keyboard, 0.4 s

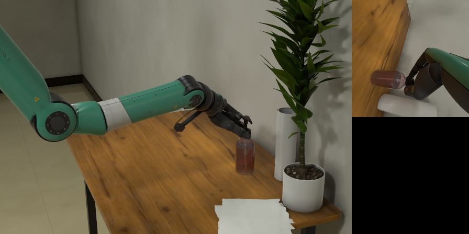R 186 667 1605, 76 65 0, 1 -1 100, 14, tips 21 35 153, 23 82 155, 9 56 79. Camera 800, -1 36 93, 100 2 0

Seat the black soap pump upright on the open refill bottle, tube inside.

> z8 thumb 0 -10 0 index -1 8 0 middle 0 -1 2
